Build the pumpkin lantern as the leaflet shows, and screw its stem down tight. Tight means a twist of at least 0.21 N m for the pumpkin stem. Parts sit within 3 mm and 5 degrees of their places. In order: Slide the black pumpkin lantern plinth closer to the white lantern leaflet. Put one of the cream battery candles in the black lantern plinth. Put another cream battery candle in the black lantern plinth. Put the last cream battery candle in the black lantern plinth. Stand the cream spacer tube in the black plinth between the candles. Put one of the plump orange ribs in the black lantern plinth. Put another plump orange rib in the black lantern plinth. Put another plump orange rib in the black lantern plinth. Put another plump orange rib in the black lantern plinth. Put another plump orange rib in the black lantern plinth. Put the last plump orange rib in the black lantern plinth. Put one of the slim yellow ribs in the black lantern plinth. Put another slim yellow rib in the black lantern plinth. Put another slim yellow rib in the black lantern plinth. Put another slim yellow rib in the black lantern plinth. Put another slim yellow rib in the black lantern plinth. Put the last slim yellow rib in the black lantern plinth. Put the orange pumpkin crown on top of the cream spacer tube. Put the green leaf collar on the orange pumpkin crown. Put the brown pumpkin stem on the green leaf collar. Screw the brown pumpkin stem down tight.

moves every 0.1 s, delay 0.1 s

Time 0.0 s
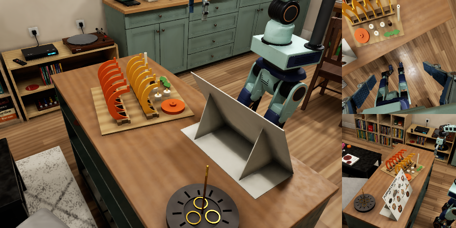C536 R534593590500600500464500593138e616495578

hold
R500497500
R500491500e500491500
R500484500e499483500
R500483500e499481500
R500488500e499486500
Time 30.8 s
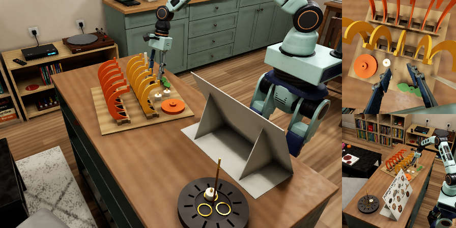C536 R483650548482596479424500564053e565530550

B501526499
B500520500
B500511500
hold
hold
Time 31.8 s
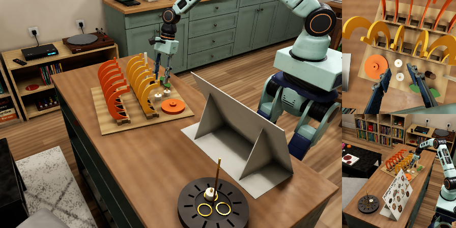C536 R489650538482596479424500565053e571530540

R497523495
R496534493500499500500
R496537493
R497532495
R498523497
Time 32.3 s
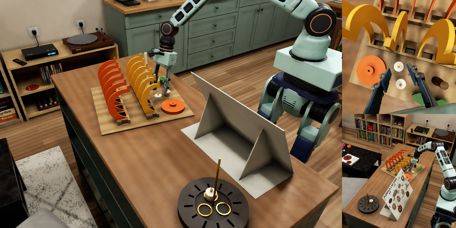C536 R488665535483596479423500564053e567539540

R499513499
hold
hold
R501500500500500500460
R500500500500500500460
R500500500500500500460
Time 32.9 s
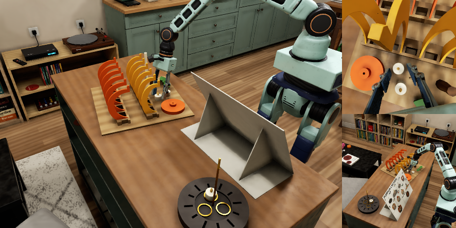C536 R487669535482596479423500564053e565543541

R500500500500500500460
R500500500500500500466
hold
hold
hold
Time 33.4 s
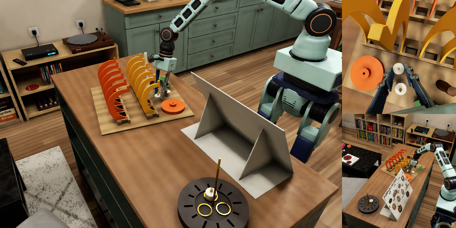C536 R487669535482596479423500564033e565543541

R501492499500501500500
R502483496501502499500
R506478487502506498500
R511478476504510496500
R513476467505513495500
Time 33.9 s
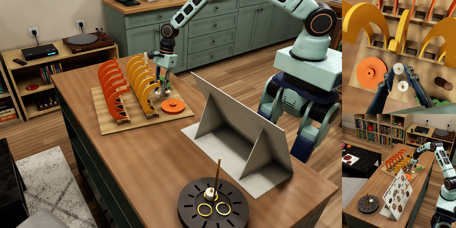C536 R489663532482597481426500567033e566537537

R515474460506516493500
R516474454506518491500
R516475449506519489500
R516478448506519489500
R516481447505519490500
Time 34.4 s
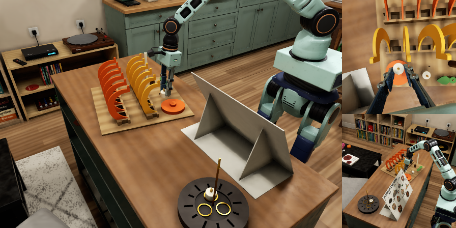C536 R496650511491599494450500586033e571525510

R516485447503517491500
R515488445502515493500
R515492446502513494500
R516494445502512495500
R518496445502511497500
